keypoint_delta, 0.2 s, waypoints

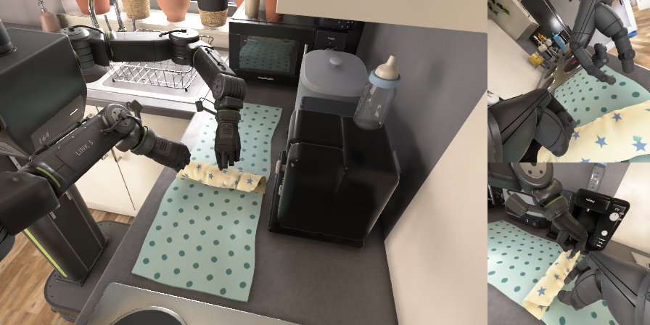R -148 514 546, 7 90 42, 98 1 -19, 6, tips 12 26 105, 13 52 105, 6 36 62, -8 34 55, -18 33 50. L -42 537 544, -2 99 -14, -1 14 99, 0, tips 18 -37 67, 15 -39 104, 5 -37 63, -8 -34 56, -19 -32 50. Camera 615, 2 69 72, 100 -3 0

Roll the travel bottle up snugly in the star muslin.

R501501500504499499496499501t500500500i500500500m500500500r500500500l500500500 L498470515504500500504500500t500499500i500499500m500500500r500500500l500500500
